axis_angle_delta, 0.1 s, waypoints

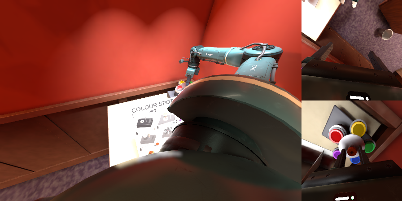R 266 -699 171, -2 -1 -100, 19 -98 1, 36. L 435 165 490, 0 0 -100, 0 100 0, 110. Base. Head -50 44. Camera 82 -63 580, 46 -55 -70, -77 -64 0

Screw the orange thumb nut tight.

right position: 0.0 0.0 0.0; rotation: -0.06 0.22 -0.97 0.8; gripper: 0.0
left position: 0.0 0.0 0.0
base: 0.0 0.0 0.0
head: 0.4 -0.1
